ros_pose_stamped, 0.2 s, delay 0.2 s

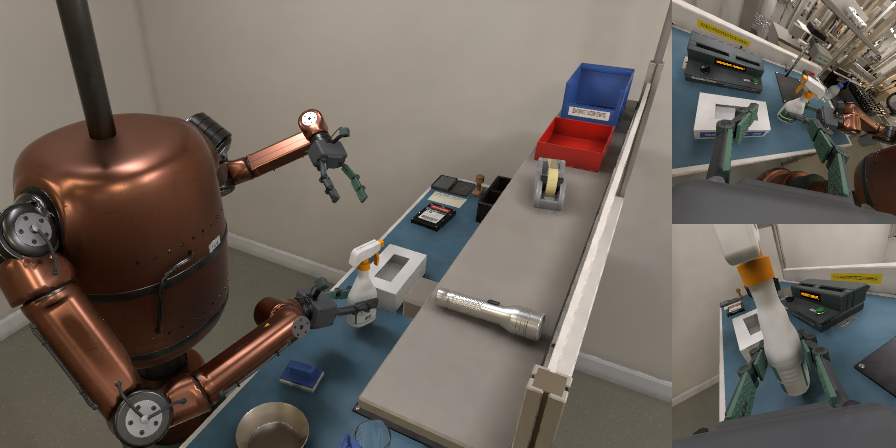R 411 327 982, 38 88 -28, 92 -39 1, 49. L 262 514 1151, 74 -49 -47, -38 -87 30, 88. Camera 917 -644 1864, -44 73 -52, 86 51 -1
right_pose: {position: {x: 0.4108, y: 0.3268, z: 0.9819}, orientation: {x: -0.665, y: -0.443, z: -0.503, w: 0.329}}
right_gripper: {position: 0.0490}
left_pose: {position: {x: 0.2618, y: 0.5142, z: 1.1514}, orientation: {x: 0.852, y: -0.100, z: 0.459, w: 0.232}}
left_gripper: {position: 0.0877}

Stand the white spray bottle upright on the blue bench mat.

right_pose: {position: {x: 0.4107, y: 0.3258, z: 0.9510}, orientation: {x: -0.659, y: -0.427, z: -0.511, w: 0.350}}
right_gripper: {position: 0.0402}
left_pose: {position: {x: 0.2614, y: 0.5139, z: 1.1516}, orientation: {x: 0.852, y: -0.100, z: 0.459, w: 0.232}}
